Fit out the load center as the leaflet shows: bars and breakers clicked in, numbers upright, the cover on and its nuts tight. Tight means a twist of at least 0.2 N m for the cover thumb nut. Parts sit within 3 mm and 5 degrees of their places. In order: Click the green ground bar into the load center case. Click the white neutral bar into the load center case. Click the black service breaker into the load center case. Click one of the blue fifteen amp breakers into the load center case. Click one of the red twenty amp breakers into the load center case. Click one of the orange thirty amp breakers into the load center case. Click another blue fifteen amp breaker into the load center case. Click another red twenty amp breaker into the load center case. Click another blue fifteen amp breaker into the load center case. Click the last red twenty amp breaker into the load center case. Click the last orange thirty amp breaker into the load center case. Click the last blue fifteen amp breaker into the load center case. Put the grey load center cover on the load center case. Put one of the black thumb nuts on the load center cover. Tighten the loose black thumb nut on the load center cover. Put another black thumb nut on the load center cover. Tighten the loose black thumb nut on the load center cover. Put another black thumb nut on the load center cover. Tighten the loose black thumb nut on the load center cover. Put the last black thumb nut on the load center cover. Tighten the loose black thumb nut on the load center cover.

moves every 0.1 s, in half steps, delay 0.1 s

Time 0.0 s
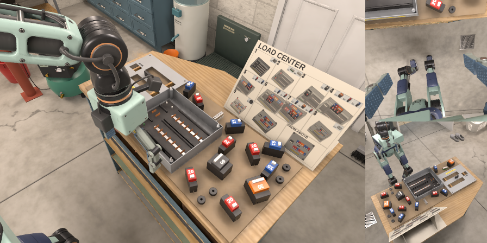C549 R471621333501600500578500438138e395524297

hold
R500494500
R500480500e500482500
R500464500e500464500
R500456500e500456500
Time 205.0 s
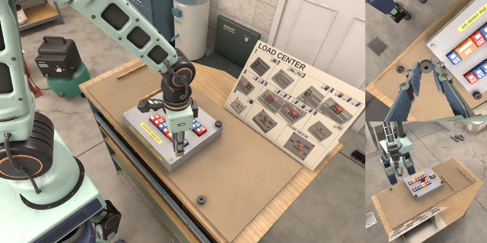C549 R496650358500600500469500595023e444515332

R483502512501468503500e510500471
R484502510502470501500e514502462
R484504510503470499500e516502463
R483516512502472501500e523506476
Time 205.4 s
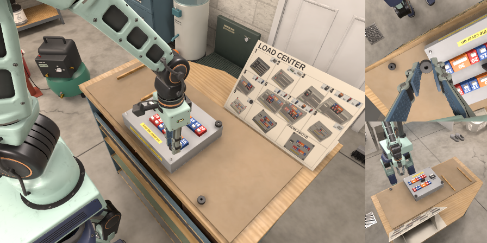C549 R493651360500600500447500585023e447515325

R486526511502478501500e530510488
R494520508500488500500e521508495
R496506503500496500500e507502499
hold
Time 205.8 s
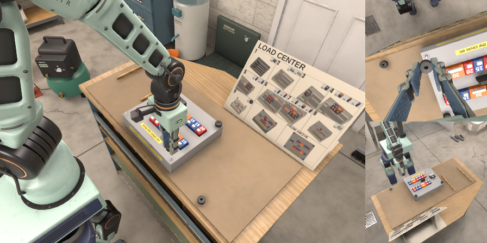C549 R491655362500600500438500579023e451516323

hold
R502516501e521508495
R502532501e543516490
R503548499e556524490
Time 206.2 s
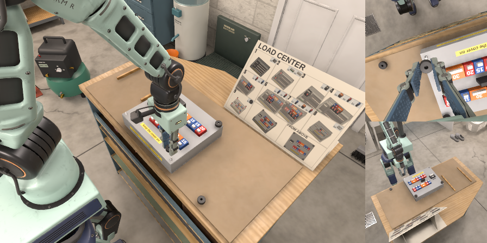C549 R491657362500600500439500579023e453517323

R500552500e558528500
R499544502e543522508
R500530500e526514511
R500524500e519512512
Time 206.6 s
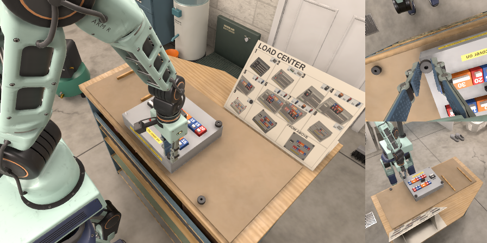C549 R491668362500600500439499579023e466523323

R498520499e515510510
R498512499
hold
R499506497
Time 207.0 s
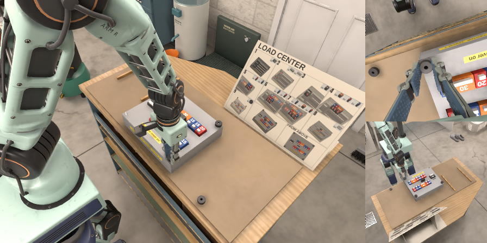C549 R491670362500600500438500579023e468524324

hold
R499506497500502500500
R499506497500512500500
R499506497500528500500
R499506497497560501500
R499506497497590501500
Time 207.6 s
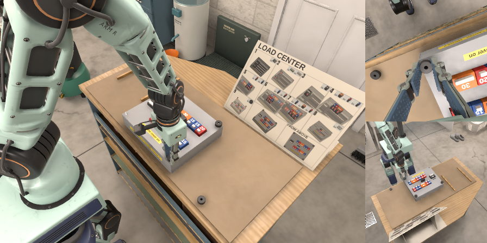C549 R491670362500600501451500587023e466523326

R499506497498606499500
R498506499497610501500
R498506499499608502500
R498506499497608501500
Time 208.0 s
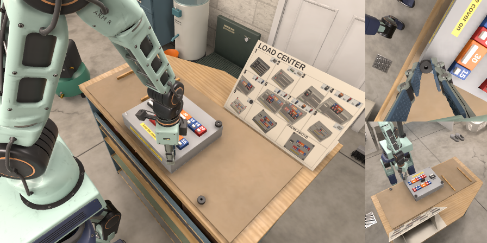C549 R491670362500600501527499596023e463522332

R498506499497608501500
R498506499499608502500
R498506499499608502500
R498506499497608501500
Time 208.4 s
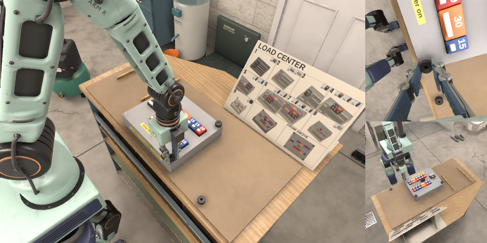C549 R491670362500600501588499547023e460521338

R498506499497608501500
R498506499499608502500
R498506499499608502500
R498506499497608501500
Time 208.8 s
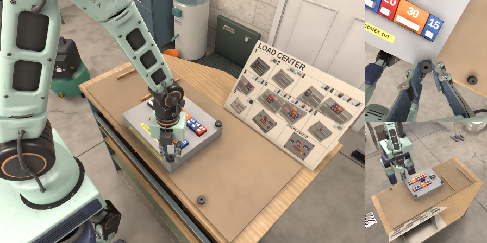C549 R491670362501600501598500478023e458521342

R498506499499608502500
R498506499499610502500
R498506499497608501500
R498506499497608501500
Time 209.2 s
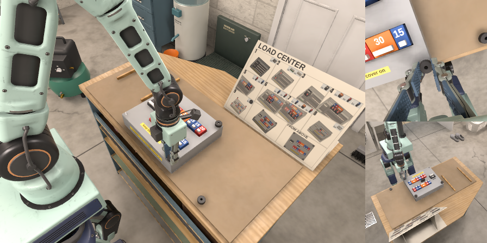C549 R491670362500600501550500414023e455521347

R498506499499608502500
R499506497497606501500
R499506497497606501500
R499506497497610501500
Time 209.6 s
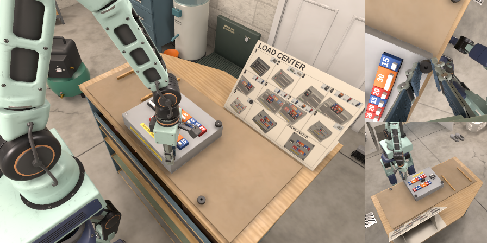C549 R491670362500600501473501404023e452522352

R497506496497608501500
R497506496497610501500
R497506496497608501500
R497504496497610501500e480514544
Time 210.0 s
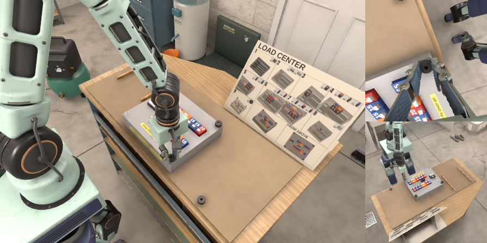C549 R491670362500600501407501463023e448524360

R497504496497610501500
R497504496497606501500
R497504496497608501500
R497504496497608501500
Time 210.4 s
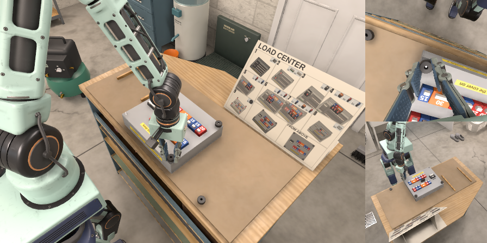C549 R491670362500600501406500533023e444526366

R496504498497608501500
R496504498497602501500
R496504498500564500500
hold
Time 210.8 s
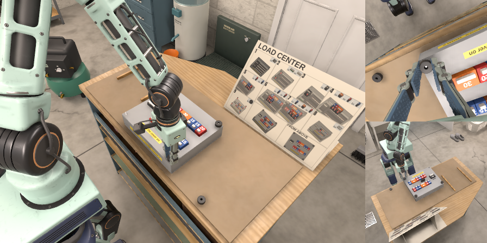C549 R491670362500600501457500590023e440529374

R496504498499504502500
hold
hold
R496504498499490502515
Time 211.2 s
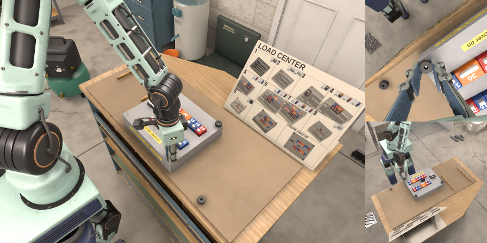C549 R491670362501600501466500594023e439530375

R496504498499472502513
R496504498499442502500
R500500500500412500500
R500500500500398500500
